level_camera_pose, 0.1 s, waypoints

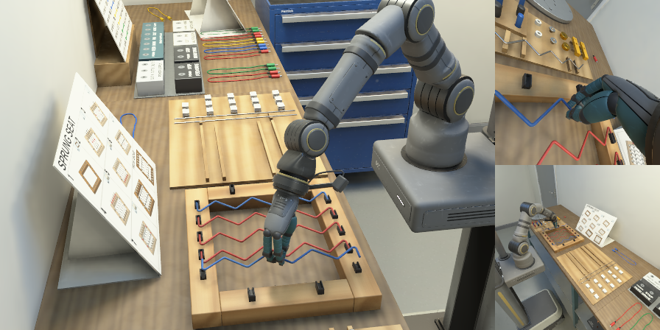R 45 671 811, 0 100 -1, -58 0 -82, 1, tips 12 33 105, 20 47 105, 5 46 106. Base. Camera 743, -1 51 86, 100 2 0
R511668453500600499442500418001t500500500i500500500m500500500 B500500500

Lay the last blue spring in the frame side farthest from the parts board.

R511668453500600501442501418000t501505499i499499500m500498499 B501501500
